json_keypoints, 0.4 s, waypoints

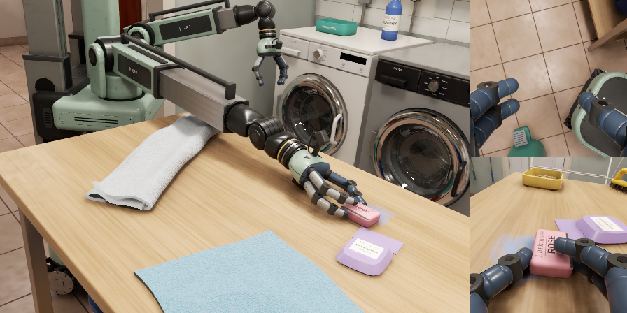R 686 -833 20, 68 -69 -25, -67 -72 18, 27, tips 0 -24 145, 12 13 143, -12 29 147. L 530 31 3, 16 -30 -94, -89 -46 0, 60, tips 0 39 145, 12 -38 147, -12 -37 147. Camera 508 -1603 452, -5 91 -42, 100 8 5
{"right": {"points": [604.0, -750.1, 49.1, 701.5, -815.7, 15.4, 669.9, -849.9, 23.8], "thumb": [0.0, -23.8, 145.0], "index": [11.5, 12.7, 143.1], "middle": [-11.5, 28.5, 146.7]}, "left": {"points": [510.5, 67.9, 115.9, 494.5, 12.9, 3.2, 565.2, 49.7, 3.4], "thumb": [0.0, 39.1, 145.3], "index": [11.5, -38.0, 146.9], "middle": [-11.5, -37.5, 146.8]}}

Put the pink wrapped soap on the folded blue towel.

{"right": {"points": [586.2, -754.3, 48.1, 678.5, -825.5, 15.6, 657.1, -848.7, 21.2], "thumb": [0.0, -11.2, 141.2], "index": [11.5, 12.4, 142.9], "middle": [-11.5, 9.0, 140.9]}, "left": {"points": [510.6, 67.6, 115.9, 494.3, 12.5, 3.2, 565.5, 49.7, 3.3], "thumb": [0.0, 39.4, 145.3], "index": [11.5, -38.3, 146.9], "middle": [-11.5, -37.8, 146.8]}}
